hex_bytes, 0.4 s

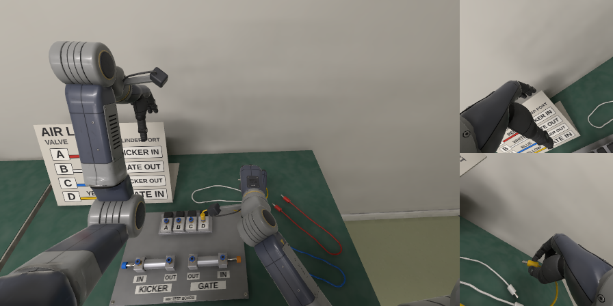R 51 559 395, 0 85 53, 4 -53 85, 2, tips 16 34 125, 16 59 126, 7 44 68, -10 42 60, -21 41 54. L -218 352 437, 0 100 0, 5 0 -100, 96, tips 15 12 123, 21 -106 124, 4 -106 125, -13 -107 122, -28 -104 102. Base. Camera 695, 0 74 68, 100 0 0

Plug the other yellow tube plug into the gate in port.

8385FF69C7B371B4CCFFF800800800800800800800800800800800800800800800800800800800800800000800800800800800800800800800800800800800800800800800800
